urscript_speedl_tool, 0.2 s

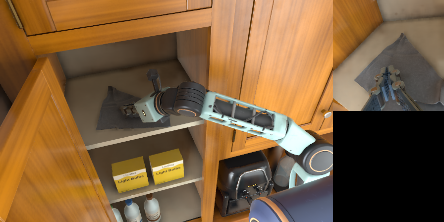R -161 483 601, -68 49 54, 64 6 76, 1. Camera 2070, -5 64 77, 100 7 0

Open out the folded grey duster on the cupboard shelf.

speedl(in_tool([0.006, 0.000, -0.003, 0.00, 0.00, 0.00]), a=5)
rq_move(255)
